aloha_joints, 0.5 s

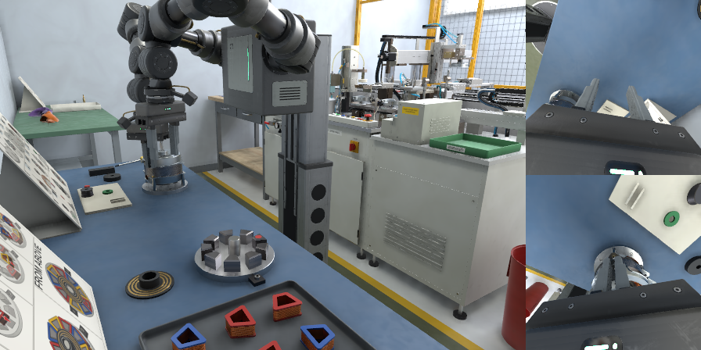R joints 106 -15 -119 90 -57 16 -36, 447 72 98, 0 0 -100, 78 -62 0, 8. L joints 114 40 -114 126 -73 9 110, 440 270 174, 1 0 -100, 89 46 1, 50. Torso joints 794. Base. Camera 596 1175 390, -40 -87 -30, -91 42 -1
[1.987, 0.702, -1.996, 2.195, -1.267, 0.156, 1.926, 0.45, 1.856, -0.257, -2.076, 1.579, -0.988, 0.272, -0.623, 0.07, 0.794, 0.000, 0.000, 0.000]

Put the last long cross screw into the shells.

[1.986, 0.702, -1.996, 2.195, -1.267, 0.156, 1.926, 0.45, 1.870, -0.254, -2.066, 1.584, -0.993, 0.283, -0.621, 0.22, 0.794, 0.000, 0.000, 0.000]
